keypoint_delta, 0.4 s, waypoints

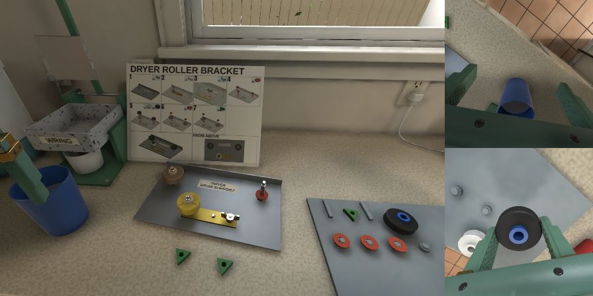R 573 348 236, 0 100 0, 70 0 72, 57. L -292 201 159, 0 100 0, -95 0 -31, 110. Base. Head -18 36. Camera 1326, 0 59 81, 100 0 0

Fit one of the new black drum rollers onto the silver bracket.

R349480545534499490467499507 L500500500 B500500500
